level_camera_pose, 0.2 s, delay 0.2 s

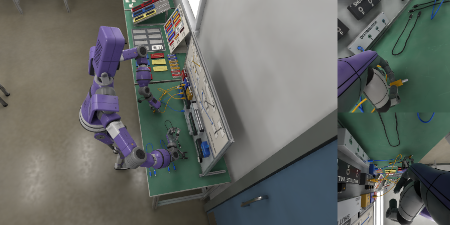R 173 1343 705, 37 -39 84, -43 73 53, 6, tips 18 32 106, 18 62 107, 6 44 74, -10 41 66. L 18 1551 953, 1 100 -2, -92 2 40, 1, tips 18 -35 107, 20 -56 108, 7 -45 63, -10 -43 56. Base. Camera 1576, 7 85 52, 100 -8 0
R543836426537461584457573553006t500500500i500500500m500500500r500500500 L504888488501600498408502540001t500500500i500500500m500500500r500500500 B500500500

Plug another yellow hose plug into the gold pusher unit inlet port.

R543836426537461584457573553007t500499500i501501500m500500501 L504882485501600494403502526000t502489494i500509494m500500499r500500499
